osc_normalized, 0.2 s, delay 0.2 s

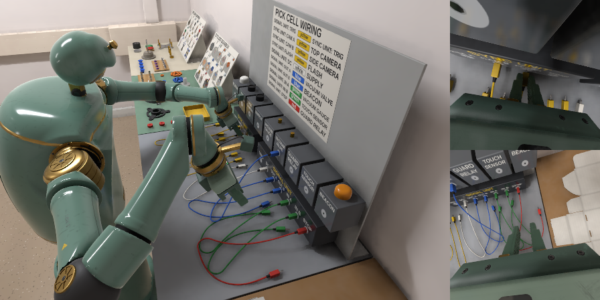R 454 -379 257, 50 0 -87, 0 -100 0, 22. L 646 174 53, 49 0 -87, 0 -100 0, 12. Camera 281 -844 742, 23 78 -58, 96 -29 0

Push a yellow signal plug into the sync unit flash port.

[-0.002, 0.000, 0.000, 0.000, 0.000, 0.000, 0.61, -0.012, -0.001, 0.002, 0.000, 0.000, 0.000, 1.00]
